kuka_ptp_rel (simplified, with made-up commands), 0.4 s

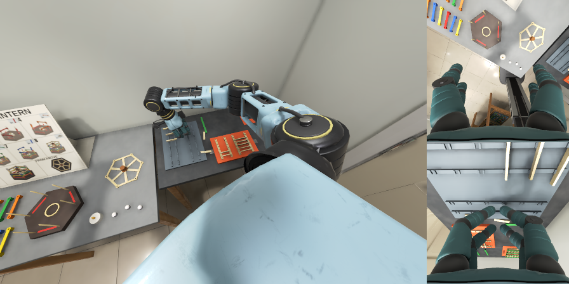R joints 62 37 -74 80 65 -102 71, 490 -261 880, -19 -26 -95, 86 -52 -3, 6, tips 19 -11 131, 19 11 131, -19 11 131, -19 -11 131. L joints 98 40 -70 76 -90 115 -53, 534 249 1180, 0 0 -100, 0 -100 0, 112, tips 19 66 131, 19 -66 131, -19 -66 131, -19 66 131. Torso joints 743. Base. Head -47 57. Camera 103 -51 1430, 38 -40 -84, -73 -69 0

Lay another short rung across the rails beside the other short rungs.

R: PTP_REL {A1 0.05, A2 -7.91, A3 -0.92, A4 -11.18, A5 -2.54, A6 2.99, A7 -2.25}
L: PTP_REL {A1 0.01, A2 0.05, A3 0.03, A4 0.18, A5 0.05, A6 0.04, A7 0.14}
